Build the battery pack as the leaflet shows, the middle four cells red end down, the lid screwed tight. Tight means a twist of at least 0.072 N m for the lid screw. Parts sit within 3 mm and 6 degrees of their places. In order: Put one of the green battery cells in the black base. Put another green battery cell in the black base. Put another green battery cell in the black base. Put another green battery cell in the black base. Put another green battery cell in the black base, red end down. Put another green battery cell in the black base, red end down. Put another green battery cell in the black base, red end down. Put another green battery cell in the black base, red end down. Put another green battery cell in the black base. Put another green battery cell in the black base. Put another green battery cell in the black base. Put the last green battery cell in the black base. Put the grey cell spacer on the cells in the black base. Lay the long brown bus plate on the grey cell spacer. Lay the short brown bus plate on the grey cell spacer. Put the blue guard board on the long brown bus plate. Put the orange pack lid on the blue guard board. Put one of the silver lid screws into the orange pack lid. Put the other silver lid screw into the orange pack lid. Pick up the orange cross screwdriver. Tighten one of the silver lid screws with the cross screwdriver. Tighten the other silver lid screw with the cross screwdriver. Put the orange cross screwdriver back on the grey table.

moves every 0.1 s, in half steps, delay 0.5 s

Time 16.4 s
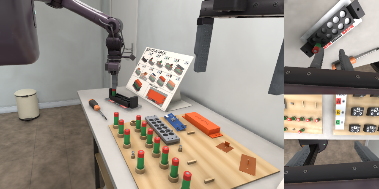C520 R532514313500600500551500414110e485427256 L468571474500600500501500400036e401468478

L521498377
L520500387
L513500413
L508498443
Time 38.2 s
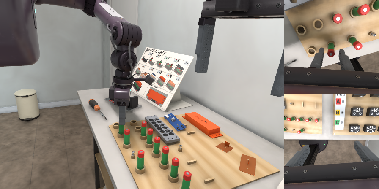C520 R532514313500600500550500414110e485427256 L485578399500600500500500400036e449476455

L498500502
hold
hold
hold
hold
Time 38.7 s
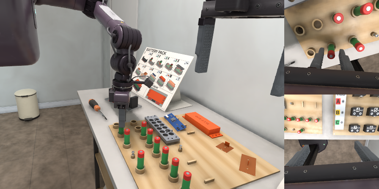C520 R532514313500600500551500414110e485427256 L485580399500600500500500400036e449478454

hold
hold
hold
hold
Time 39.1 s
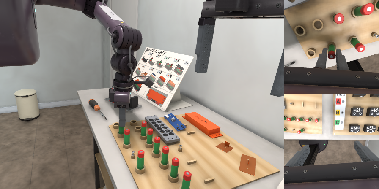C520 R532514313500600500551500414110e485427256 L485580399500600500500500400018e449478454

hold
L496498502
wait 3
L496476502
L496448502
L496416502
L495398510e489416507
L491414547e468400519
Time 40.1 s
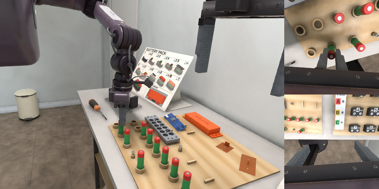C520 R532514313500600500551500414110e485427256 L485580399500600500500500400017e449478454

L487442587e438424540
L482470613e423462548
L479490625
L481500627
